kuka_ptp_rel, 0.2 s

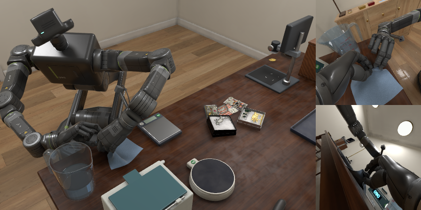R joints 107 -10 -78 42 -6 52 59, 615 297 44, 5 92 -40, -43 38 82, 17, tips 15 32 124, 24 65 125, 6 64 125, -10 40 66, -21 39 59. L joints -28 124 56 70 146 -72 -32, 634 329 41, -25 -26 -93, -73 68 1, 0, tips 16 -43 122, 23 -54 124, 6 -53 123, -10 -43 56, -22 -42 51. Torso joints 24. Camera 1295 601 750, -78 -11 -61, -12 99 -1

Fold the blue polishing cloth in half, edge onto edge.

R: GRIP(13.1)
R: SET_thumb({thumb_x -0.1, thumb_y 2.1, thumb_z -0.2})
R: SET_index({index_x 0.0, index_y -2.4, index_z -0.1})
R: SET_middle({middle_x 0.0, middle_y -2.4, middle_z -0.1})
R: SET_little({little_x 0.0, little_y -0.2, little_z 1.1})
